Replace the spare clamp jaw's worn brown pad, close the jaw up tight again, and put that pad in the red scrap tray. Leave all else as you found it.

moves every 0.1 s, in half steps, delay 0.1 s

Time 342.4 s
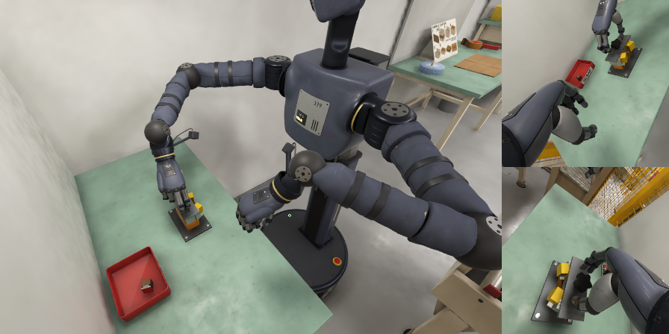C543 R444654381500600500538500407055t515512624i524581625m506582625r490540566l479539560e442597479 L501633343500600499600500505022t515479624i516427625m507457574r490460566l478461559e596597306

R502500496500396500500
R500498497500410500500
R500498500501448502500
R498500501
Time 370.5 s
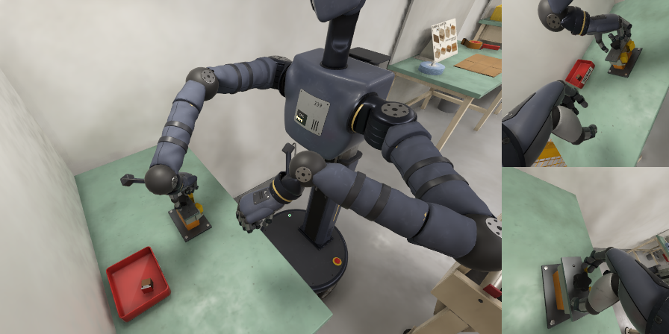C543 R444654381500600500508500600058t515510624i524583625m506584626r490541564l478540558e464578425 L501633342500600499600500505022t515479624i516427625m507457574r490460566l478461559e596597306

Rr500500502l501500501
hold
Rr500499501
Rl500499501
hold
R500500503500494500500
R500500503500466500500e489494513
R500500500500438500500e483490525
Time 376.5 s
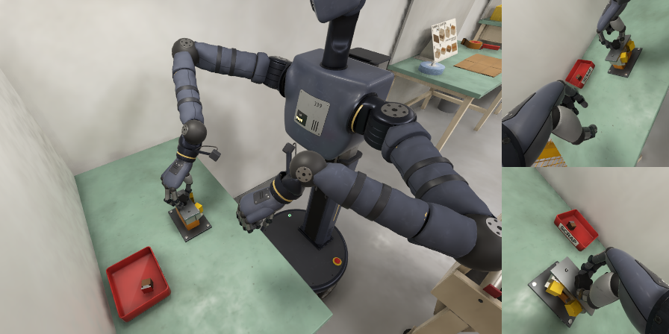C543 R444655381500600499435499424021t512529624i525563625m506568625r490541557l478541551e445572473 L501633342500600499600500505022t515479624i516427625m507457574r490460566l478461559e596597306

Rt509533485i496484494l500501500
Rt510533486
Rt511533486
R497500500500506500500
R497500500500516500500
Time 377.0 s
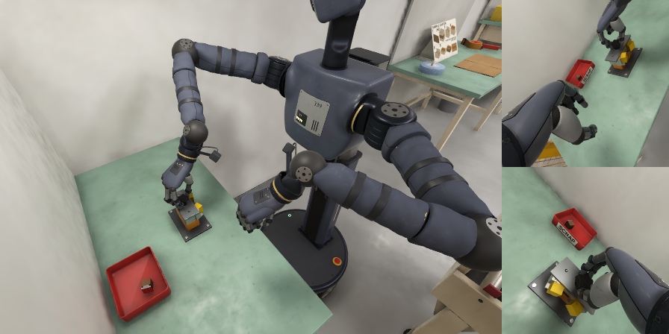C543 R444655381500600499434500425019t511530623i524563625m505566624r490543556l478542551e445572473 L501633342500600499600500505022t515479624i516427625m507457574r490460566l478461559e596597306

R497500500501524502500
R497500500501526502500t513533485m500486494
R497498500500520500500t514535484i496481493m500483493
R496498501500512500500
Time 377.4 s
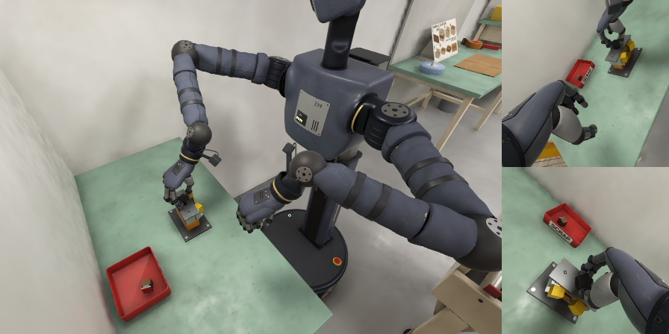C543 R444655381500600500424499435018t508531623i525562625m505567624r490543556l478542551e445573470 L501633342500600499600500505022t515479624i516427625m507457574r490460566l478461559e596597306

Rt517535484m500482493
hold
Rt519536483i496481492
Rt510519494i498490497m500491497
Rt499500500i499500500m499500500
Rt499499500i499502500m500502500
Rt500498500i499504500m500503500
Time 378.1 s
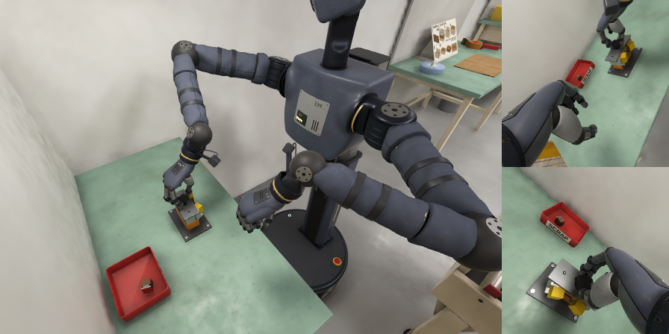C543 R444655381500600499423500437019t508530623i525561625m506567625r490543556l478542551e445573469 L501633342500600499600500505022t515479624i516427625m507457574r490460566l478461559e596597306

R497500502t501497500i500505500m500504500
Rt503491500i500512500m500508500r500499502l500499501
Rt507481500i501520499m500516500r500497503l500500503
Rt507479500i501525499m501516500r500499505l500499503
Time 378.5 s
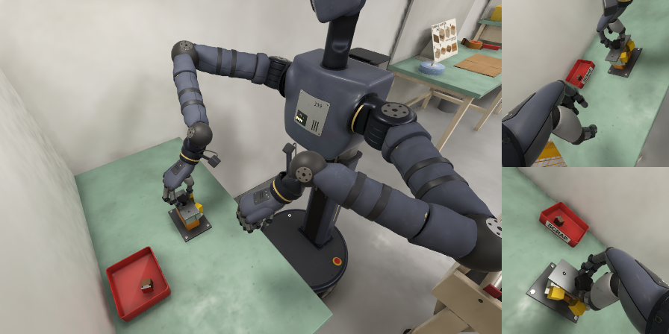C543 R444655381500600499422499438029t507525623i525566625m505572625r490543556l478541551e445573469 L501633342500600499600500505022t515479624i516427625m507457574r490460566l478461559e596597306

Rt505487500i498517499m501510500r500499503l501498506
Rt502496501i498505501m501502501r500500502
R502500499i498497501m500499500r500499505l500500503
Rm500499500l500500502
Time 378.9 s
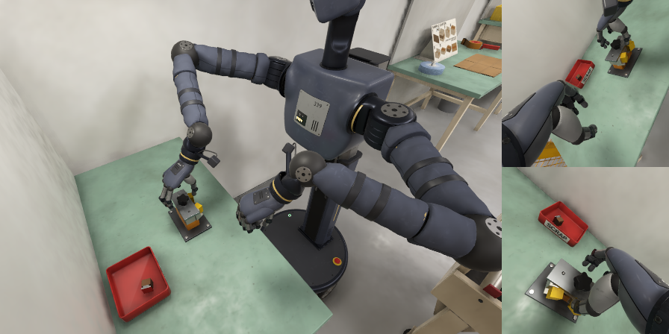C543 R444655381500600500422499438066t514507624i524589624m506586625r490541561l479539557e445573469 L501633342500600499600500505022t515479624i516427625m507457574r490460566l478461559e596597306

hold
Rr500500502
Rl501500501
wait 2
R500480503t500491500i500509500m500509500 Lt500509500i499491500
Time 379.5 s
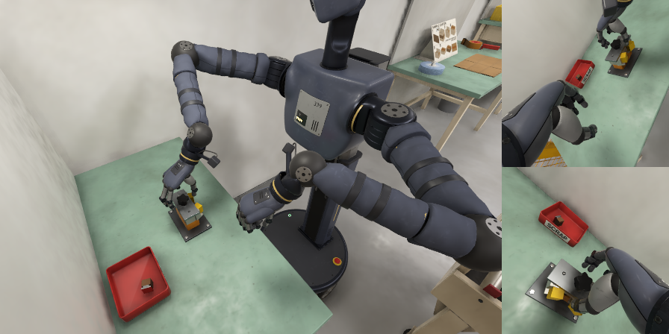C543 R444655381500600500422499438063t515508625i524586625m506585625r490540566l479539560e445573469 L501633342500600499600500505022t515479624i516427625m507457574r490460566l478461559e596597306

R500460503t501483499i500517500m500518500 Lt500517500i499483500
R500444500t501481498m500519500e508466511 Lt500524500i500476500
R501442502 Lt500524499i500478499
R501444509500502500500i500504499 Lt500518498i500484498
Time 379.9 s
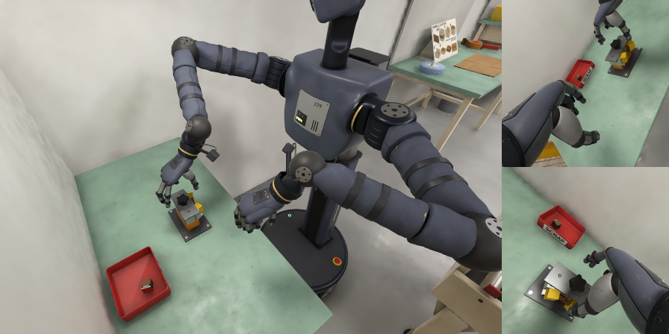C543 R444649381500600500422499438087t515496624i524599626m506598626r490540566l479539560e446569471 L501633342500600499600500505039t515491625i515415626m507457574r490460566l478461559e596597306

R504450519500504500500 Li500492498
R506452535502504499500 Lt500503499
R507454550502504499500e509472550
R509460563500504500500
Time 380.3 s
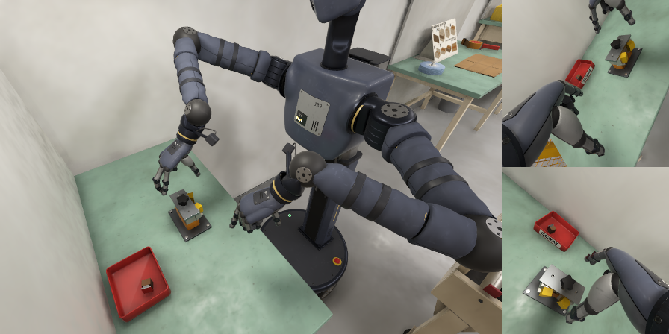C543 R444638384499600499421499439096t515488623i524604625m506606625r490540566l479539560e448563477 L501633342500600500600500505071t515512623i515395624m507457574r490460566l478461559e596597306

R510468575
R511474586500504500500
R512480591e516500593
R509488580502502499500
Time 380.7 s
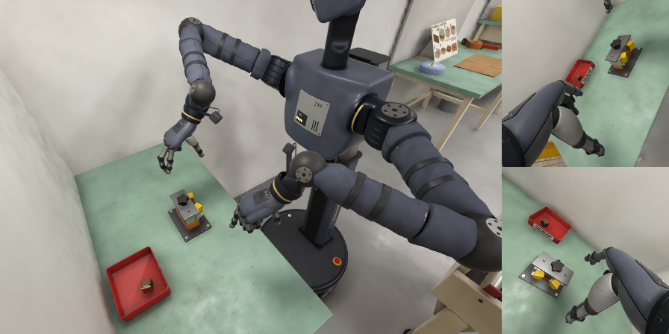C543 R446630398499600499419499441096t516487623i524605625m506606625r490540566l479539560e450561493 L501633342500600500600500505071t515512623i515395624m507457574r490460566l478461559e596597306

R504496564502502499500
R503500535
R500500510
L499500498
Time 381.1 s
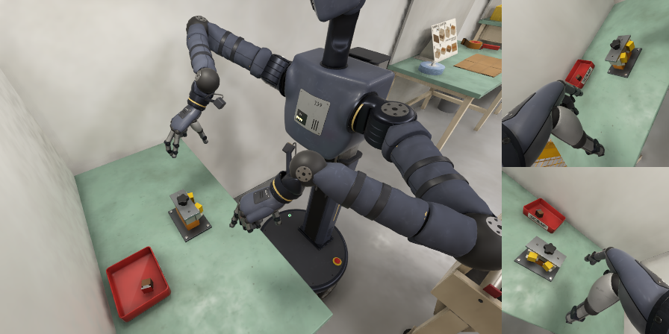C543 R448627414500600499418499443096t516487623i524605625m506606625r490540566l479539560e453563507 L501633343500600499600500505071t515512623i515395624m507457574r490460566l478461559e596597306

hold
hold
R501500502
hold
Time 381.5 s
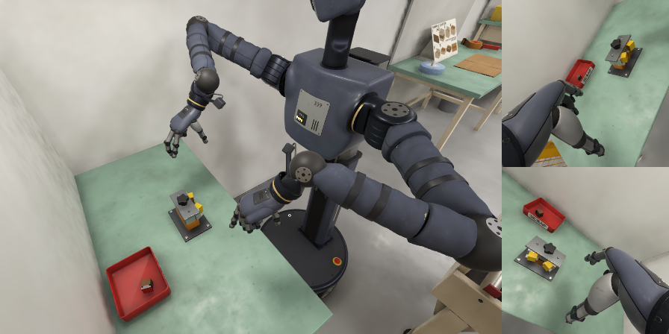C543 R448627414500600500418500443096t516487623i524605625m506606625r490540566l479539560e453563507 L501633342500600499600500505071t515512623i515395624m507457574r490460566l478461559e596597306

hold
hold
hold
hold
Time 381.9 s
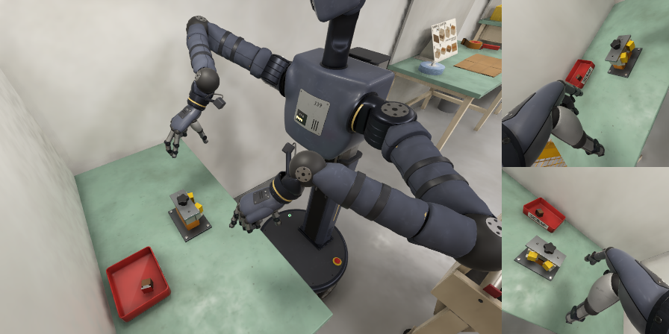C543 R448627414500600500418500443096t516487623i524605625m506606625r490540566l479539560e453563507 L501633342500600499600500505071t515512623i515395624m507457574r490460566l478461559e596597306

hold
hold
hold
hold
